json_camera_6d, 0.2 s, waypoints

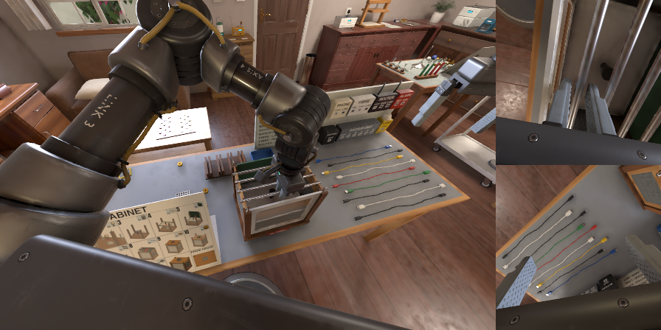R 450 -94 369, 0 64 77, -98 -16 13, 110. L 105 84 521, 0 64 77, -26 -74 62, 19. Base. Head 12 50. Camera 1456, 0 -64 -77
{"right": {"position": [0.450, -0.094, 0.369], "rotation": [-0.206, 0.750, -0.628, -0.979, -0.158, 0.132], "gripper": 0.110}, "left": {"position": [0.105, 0.084, 0.521], "rotation": [-0.966, 0.199, -0.167, -0.260, -0.742, 0.618], "gripper": 0.019}, "base": [0.000, 0.000, 0.000], "head": [0.207, 0.874]}

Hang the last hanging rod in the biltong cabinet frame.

{"right": {"position": [0.450, -0.094, 0.369], "rotation": [-0.206, 0.750, -0.628, -0.979, -0.158, 0.132], "gripper": 0.110}, "left": {"position": [0.105, 0.083, 0.521], "rotation": [-0.965, 0.200, -0.168, -0.261, -0.742, 0.618], "gripper": 0.019}, "base": [0.000, 0.000, 0.000], "head": [0.206, 0.874]}
